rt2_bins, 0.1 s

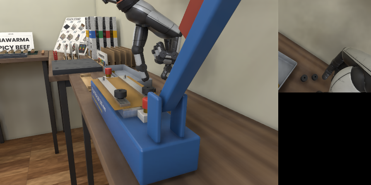R 678 12 73, -1 0 -100, 100 -6 -1, 20, tips 21 38 177, 22 95 178, 9 62 105, -14 57 94, -30 56 85. Base. Camera 411 -507 205, 37 88 -31, 92 -39 0

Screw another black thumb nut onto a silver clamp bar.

0 132 130 124 129 129 130 218 128 128 128 128 128 128 128 128 128 128 128 128 128 128 128 128 128 128
